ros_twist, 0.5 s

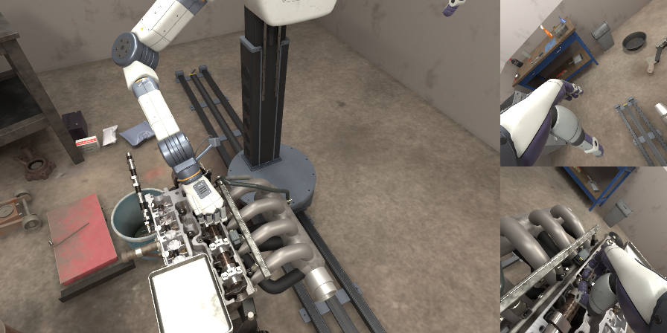R 435 -442 738, 0 0 -100, 96 26 0, 0, tips 18 35 106, 19 56 107, 7 43 72, -10 40 64, -21 39 57. L 625 -13 1258, 0 0 -100, -100 0 0, 96, tips 15 12 123, 21 -106 124, 4 -106 125, -13 -107 122, -28 -104 102. Base. Camera 920 -563 1474, -61 29 -74, 44 90 -1

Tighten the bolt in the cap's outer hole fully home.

right_twist: {linear: {x: -0.003, y: -0.003, z: 0.000}, angular: {x: -0.01, y: 0.00, z: -1.72}}
right_gripper: {position: 0.000}
right_thumb: {thumb_x: 0.000, thumb_y: 0.000, thumb_z: 0.000}
right_index: {index_x: 0.000, index_y: -0.002, index_z: 0.000}
right_middle: {middle_x: 0.000, middle_y: 0.001, middle_z: -0.009}
right_ring: {ring_x: 0.000, ring_y: 0.000, ring_z: -0.009}
right_little: {little_x: 0.000, little_y: 0.000, little_z: -0.008}
left_twist: {linear: {x: 0.000, y: 0.000, z: 0.000}, angular: {x: 0.00, y: 0.00, z: 0.00}}
left_gripper: {position: 0.096}
left_thumb: {thumb_x: 0.000, thumb_y: 0.000, thumb_z: 0.000}
left_index: {index_x: 0.000, index_y: 0.000, index_z: 0.000}
left_middle: {middle_x: 0.000, middle_y: 0.000, middle_z: 0.000}
left_ring: {ring_x: 0.000, ring_y: 0.000, ring_z: 0.000}
left_little: {little_x: 0.000, little_y: 0.000, little_z: 0.000}
cmd_vel: {linear: {x: 0.000, y: 0.000}, angular: {z: 0.000}}
